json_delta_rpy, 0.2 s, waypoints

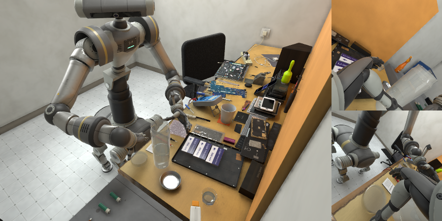R 486 -313 77, -1 2 -100, -28 96 2, 81, tips 13 -23 97, 18 101 97, 3 102 98, -11 102 95, -23 97 79. L 584 -143 148, 8 -100 -4, -100 -8 0, 81, tips 13 22 96, 18 -101 97, 4 -102 97, -10 -103 95, -24 -98 78. Camera 957 -699 744, -48 63 -61, 80 60 -2

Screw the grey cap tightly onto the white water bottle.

{"right": {"position": {"x": 0.1, "y": 0.5, "z": 0.0}, "rotation": {"roll": -1.0, "pitch": -0.2, "yaw": 2.3}, "thumb": {"thumb_x": -0.2, "thumb_y": 1.2, "thumb_z": 1.2}, "index": {"index_x": 0.1, "index_y": 0.7, "index_z": -0.6}, "middle": {"middle_x": 0.1, "middle_y": -0.2, "middle_z": 0.3}, "little": {"little_x": -0.2, "little_y": 1.8, "little_z": -0.8}}, "left": {"position": {"x": 0.9, "y": -3.8, "z": -8.1}, "rotation": {"roll": -1.9, "pitch": -0.5, "yaw": 0.4}, "thumb": {"thumb_x": -0.1, "thumb_y": -0.2, "thumb_z": 0.0}, "index": {"index_x": 0.0, "index_y": -0.3, "index_z": 0.0}, "middle": {"middle_x": 0.0, "middle_y": -0.1, "middle_z": 0.1}, "ring": {"ring_x": 0.0, "ring_y": 0.9, "ring_z": -0.5}, "little": {"little_x": -0.8, "little_y": -2.6, "little_z": -2.4}}}
